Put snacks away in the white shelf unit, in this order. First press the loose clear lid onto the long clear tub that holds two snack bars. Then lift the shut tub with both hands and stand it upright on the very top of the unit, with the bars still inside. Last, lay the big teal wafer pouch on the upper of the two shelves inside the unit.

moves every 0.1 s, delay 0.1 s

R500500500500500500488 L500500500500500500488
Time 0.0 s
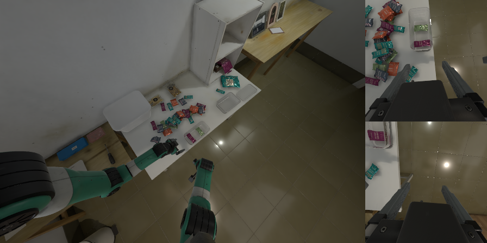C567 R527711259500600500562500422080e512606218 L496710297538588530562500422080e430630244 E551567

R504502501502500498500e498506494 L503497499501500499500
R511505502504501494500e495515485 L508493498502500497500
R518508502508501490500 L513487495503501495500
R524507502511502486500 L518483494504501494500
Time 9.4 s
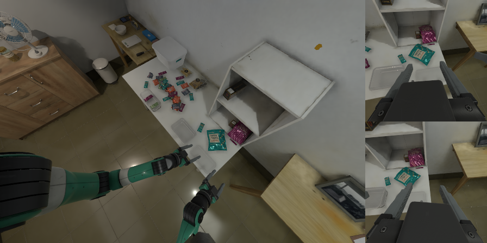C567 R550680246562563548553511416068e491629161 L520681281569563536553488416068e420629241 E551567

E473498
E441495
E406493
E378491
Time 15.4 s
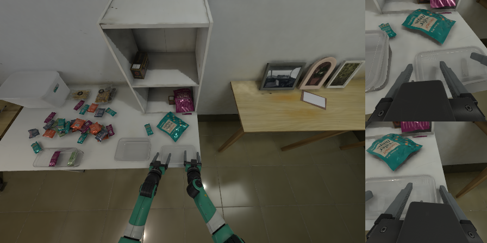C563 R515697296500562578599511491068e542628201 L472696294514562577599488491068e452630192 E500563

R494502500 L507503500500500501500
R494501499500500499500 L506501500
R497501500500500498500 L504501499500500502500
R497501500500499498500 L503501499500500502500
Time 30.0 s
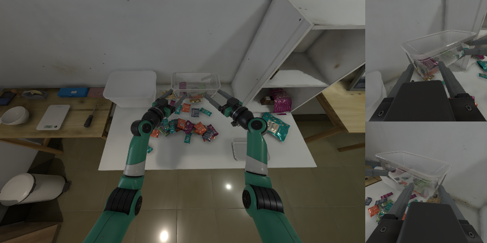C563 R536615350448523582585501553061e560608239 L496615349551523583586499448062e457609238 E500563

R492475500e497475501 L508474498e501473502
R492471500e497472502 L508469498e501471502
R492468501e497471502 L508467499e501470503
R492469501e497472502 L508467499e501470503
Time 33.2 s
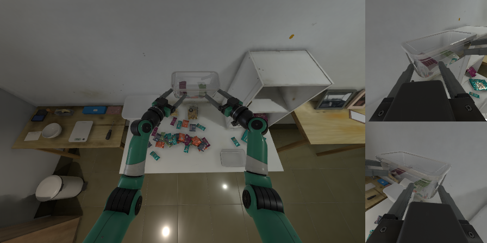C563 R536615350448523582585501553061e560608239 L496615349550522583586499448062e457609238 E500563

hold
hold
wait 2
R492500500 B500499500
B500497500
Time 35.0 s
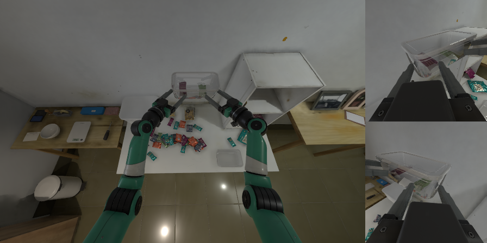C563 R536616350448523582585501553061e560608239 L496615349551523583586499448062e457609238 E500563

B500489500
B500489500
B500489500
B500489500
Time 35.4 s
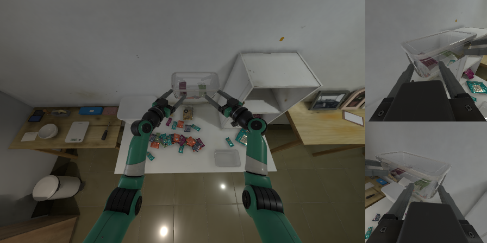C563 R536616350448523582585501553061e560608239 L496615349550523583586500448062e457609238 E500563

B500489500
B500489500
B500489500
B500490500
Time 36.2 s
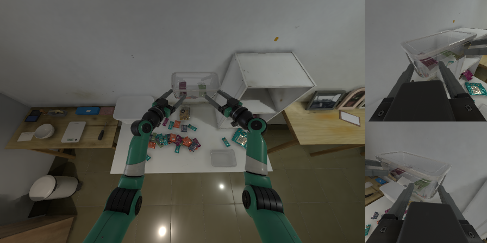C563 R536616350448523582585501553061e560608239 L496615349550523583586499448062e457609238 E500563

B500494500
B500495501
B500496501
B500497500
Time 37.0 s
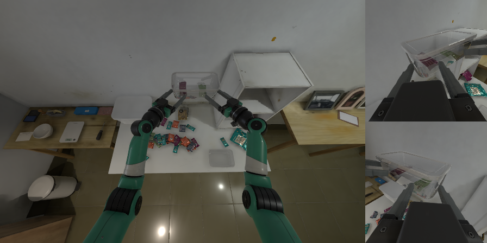C563 R536616350448523582585501553061e560608239 L496615349550523583586499448062e457609238 E500563

B500476501
B500466500
B500456500
B500448500
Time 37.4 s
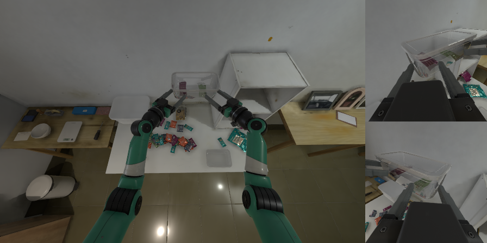C563 R536616350448523582585501553061e560608239 L496615349551523583586500448062e457609238 E500563

B500441500
B500435500
B500431501
B500429501
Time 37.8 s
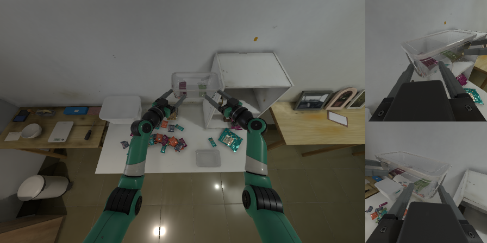C563 R536616350448523582585501553061e560608239 L496615349551523583586500448062e457609238 E500563

B500428500
B500429500
B500432500
B500436501
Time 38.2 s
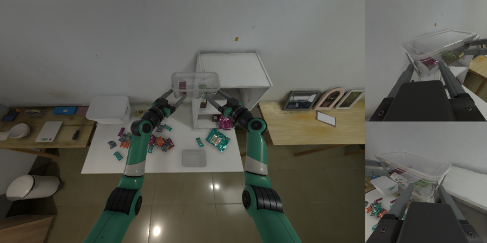C563 R536616350448523582585501553061e560608239 L496615349551523583586499448062e457609238 E500563

B500442501
B500449500
B500458500
B500467500
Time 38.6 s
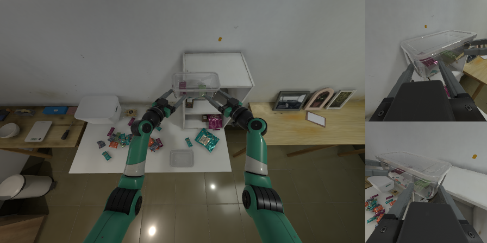C563 R536616350448523582585501553061e560608239 L496615349550523583586499448062e457609238 E500563

B500478500
B500488500
hold
B501500500
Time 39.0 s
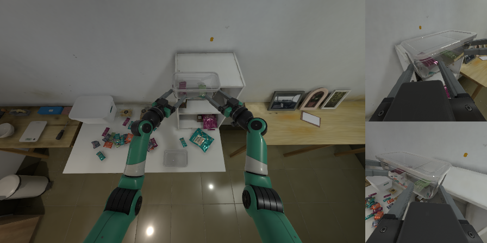C563 R536616350448523582585501553061e560608239 L496615349550523583586499448062e457609238 E500563

B503500500
B505498500
B506497500
B507497500
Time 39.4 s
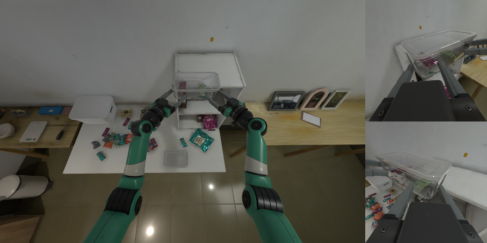C563 R536616350448523582585501553061e560608239 L496615349550523583586499448062e457609238 E500563

B508497500
B508496500
B509496501
B510496501
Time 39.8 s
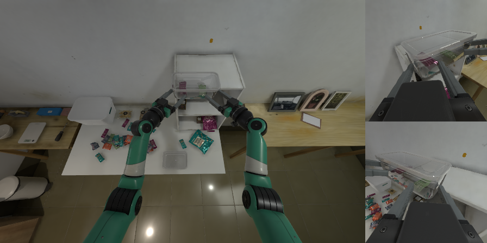C563 R536616350448523582585501553061e560608239 L496615349550523583586500448062e457609238 E500563

B510496500
B510496500
B510496500
B510496500
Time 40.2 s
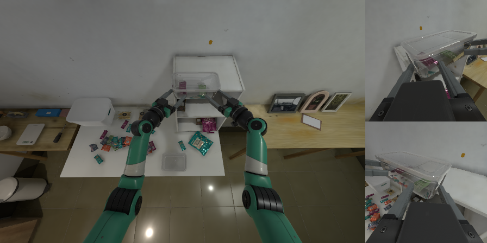C563 R536616350448523582585501553061e560608239 L496615349550523583586499448062e457609238 E500563

B509496500
B508497500
B508497501
B507498501
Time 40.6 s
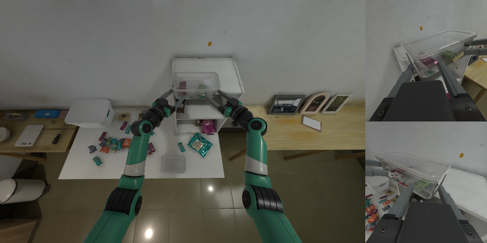C563 R536616350448523582585501553061e560608239 L496615349550523583586499448062e457609238 E500563

B505498500
B503498500
B502499500
hold
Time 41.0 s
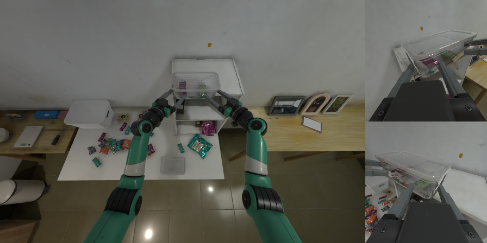C563 R536616350448523582585501553061e560608239 L496615349550523583586499448062e457609238 E500563

B501500500
B502499500
B504498500
B505498500
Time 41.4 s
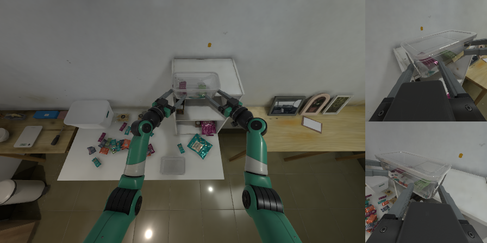C563 R536616350448523582585501553061e560608239 L496615349550523583586499448062e457609238 E500563

B506498500
B507497500
B509496500
B510496500
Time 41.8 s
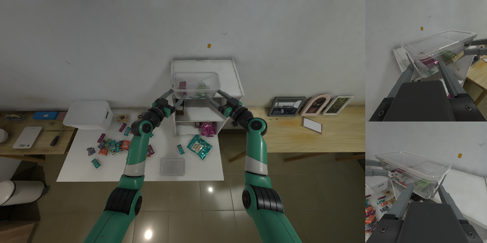C563 R536616350448523582585501553061e560608239 L496615349550523583586500448062e457609238 E500563

B510496500
B510496501
B510496501
B510496500
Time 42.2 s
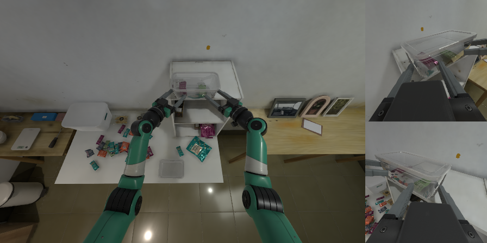C563 R536616350448523582585501553061e560608239 L496615349550523583586499448062e457609238 E500563

B509497500
B509497500
B508497500
B507497500
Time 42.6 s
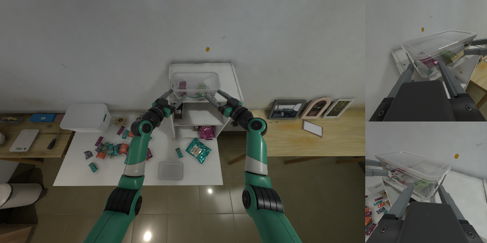C563 R536616350448523582585501553061e560608239 L496615349550523583586499448062e457609238 E500563

B506497500
B505498500
B504499500
hold
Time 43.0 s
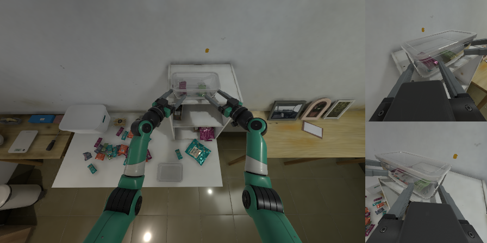C563 R536616350448523582585501553061e560608239 L496615349550523583586499448062e457609238 E500563

hold
B501499500
B503498500
B506497500
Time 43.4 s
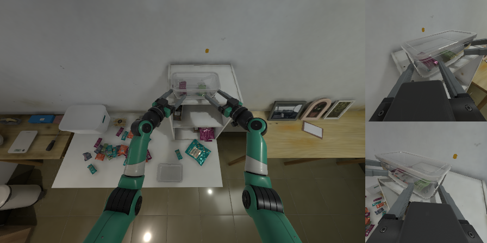C563 R536616350448523582585501553061e560608239 L496615349550523583586499448062e457609238 E500563

B507497500
B509497501
B509497501
B510496500
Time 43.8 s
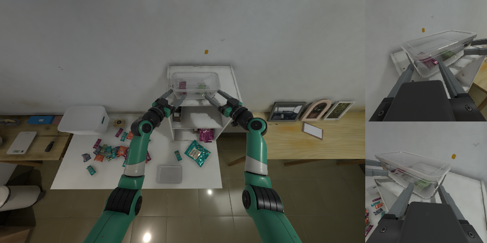C563 R536616350448523582585501553061e560608239 L496615349550523583586499448062e457609238 E500563

B509496500
B509496500
B509497500
B508497500
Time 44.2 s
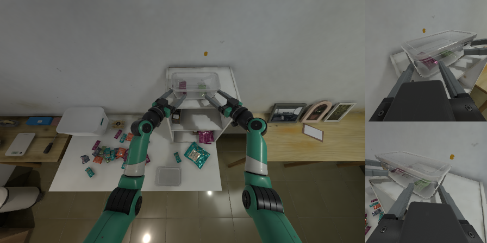C563 R536616350448523582585501553061e560608239 L496615349550523583586499448062e457609238 E500563

B506498500
B504498500
hold
hold
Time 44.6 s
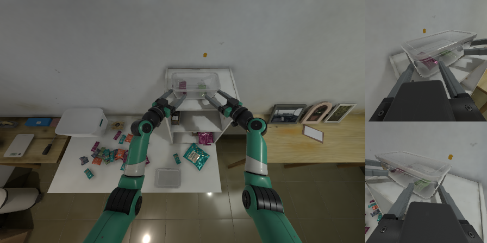C563 R536616350448523582585501553061e560608239 L496615349550523583586499448062e457609238 E500563

hold
hold
hold
R492502500 L508501498
R492504500 L508503498
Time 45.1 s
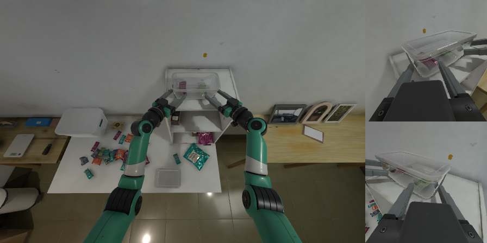C563 R536616350448523582585501553061e560608239 L496615349550523583586499448062e457609238 E500563

R492505500 L508504498
R492506500 L508505498
R492507500 L509505498
R492507500 L509506498
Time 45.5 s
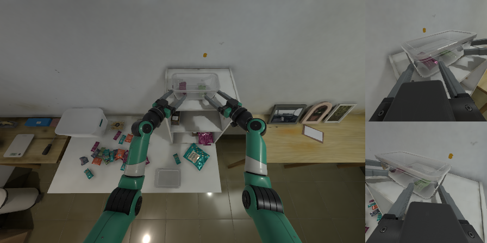C563 R536617350448523582585501553061e560608239 L496617349550522583586499448062e457610238 E500563

R492507500 L509506498
R492507500 L508506498
R492507500 L508506498
R492507500 L508506498
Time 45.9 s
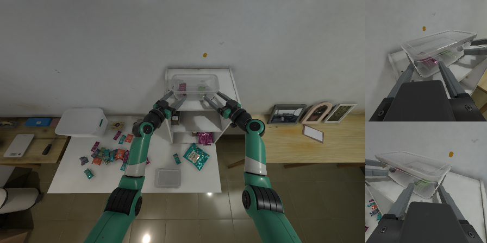C563 R536619350448523582585501553061e560608239 L496619349550522583586499448062e457610238 E500563

R492506500 L508504498
R500500500500500500500 L500500500500500500500
hold
hold
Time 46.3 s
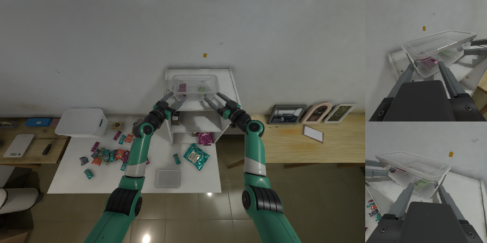C563 R536620350448522583585500553061e560608238 L496620349550522584586499448061e457610237 E500563

hold
hold
hold
R503499492500499500521 L496499492500501500520
R507499484 L492499484500501501500
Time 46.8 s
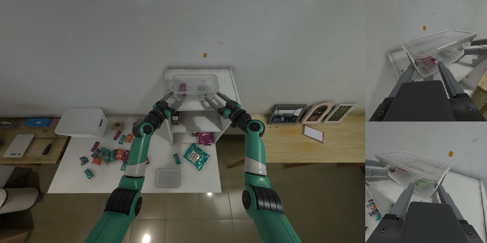C563 R537620350448522583585500553059e560608239 L496620349550522584586499449059e457610237 E500563

R511499476500501500500 L489499476500499501500
R511499470501504500500 L490499470501496500500
R507497461502508501500 L491497461502492499500
R503497451502511501500 L490496452503489499500
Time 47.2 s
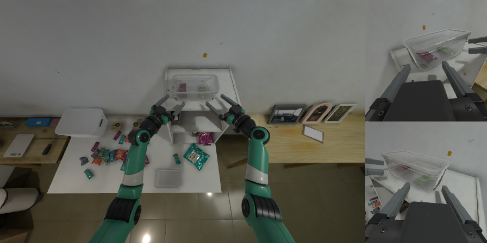C563 R540619342450522584586500551080e560614232 L493619341549522584587500450079e456615231 E500563

R494499446502513501500 L482498447502487499500
R486501446501514501500 L472500446502487499500
R477504449501513501500 L462504449501487500500
R472506452500513500500 L457507452500487500500
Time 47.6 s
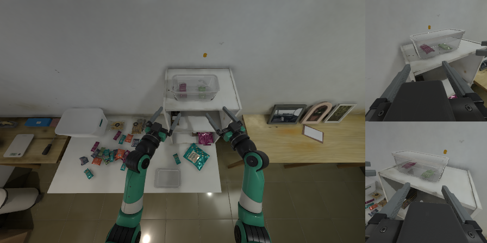C563 R537619324463521591593500538080e555625213 L486619324536520591593500463079e455625213 E500563

R472512456500513500500 L454512455499487500500
R476520459498513500500 L454516458499488500500
R483534464494510499500 L460520465498490501500
R490548469488507498500 L466522472496492501500
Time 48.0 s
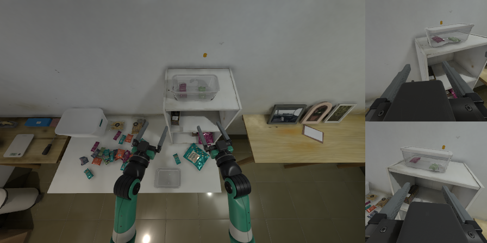C563 R529624309478522595597500523080e550630195 L471623308523521595597500477079e452630194 E500563

R497559476484504497500 L473524478495494501500
R502565481483503497500 L476525481494496501500
R505567484483503497500 L478526483494496501500
R507567485483503497500 L478527485495496501500
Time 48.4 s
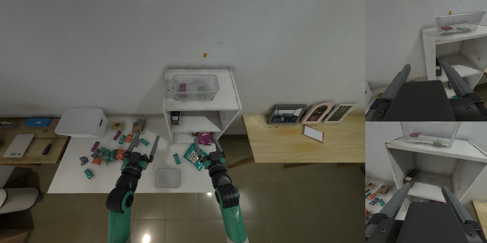C563 R527643301484539591598501517080e551631186 L462631300516527595599500483079e451631184 E500563

R507567484483503497500 L478528485495496500500
R507566484483503497500 L478528485495496500500
R506564484484504498500 L479527485494496501500
R506559486485504498500 L481525487495496501500
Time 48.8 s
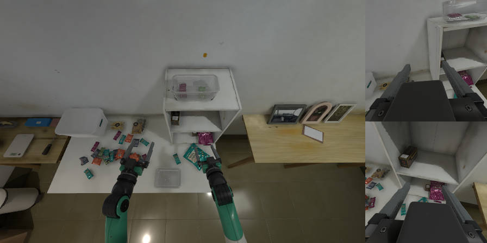C563 R530666295488556582599501514080e551631185 L454640295512532594599499488079e452630178 E500563

R505549488487503498500 L484520489496497501500
R504537491490502498500 L488516492497498500500
R502522494 L493510495
hold
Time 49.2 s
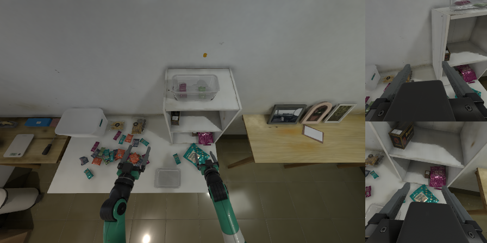C563 R531683291492567574599500510080e550631187 L449647291509537593600500491079e453630174 E500563

L499501499
hold
R500500500
hold
R500502500 L500502500
R500506500e500506500 L500506500e500506500
R500512500e500512500 L500512500e500512500
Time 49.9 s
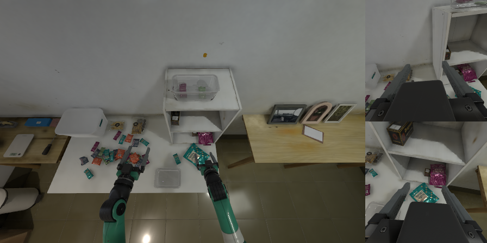C563 R531684291493568573600500510080e550631188 L448648291508537592600500491079e453630174 E500563

R500517500e500519500 L500518500e500519500
R500522500e500523500 L500522500e500523500
R500527500e500525501 L500527500e500525500
R500532500e500526501 L500532500e500526500
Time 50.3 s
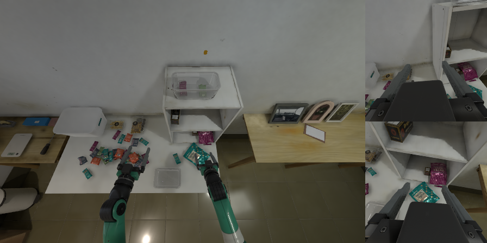C563 R531684291493568573600500510080e550631188 L448648291508537592600500491079e453630174 E500563

R500530500e500526501 L500530500e500526500
R500528500e500526501 L500528500e500526500
R500526500e500526500 L500525500e500526500
R500526500e500526500 L500526500e500526500
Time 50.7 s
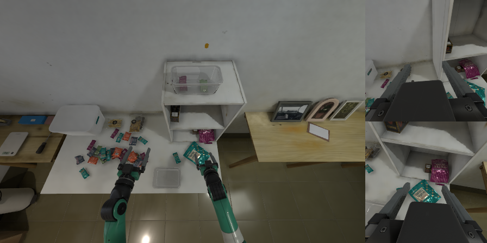C563 R531686291493568573600500510080e550631188 L448649291508537592600500491079e453630174 E500563

R500527500e500526500 L500526500e500526500
R500525500e500526500 L500526500e500526500
R500526500e500526500 L500526500e500526500
R500525500e500526500 L500526500e500526500
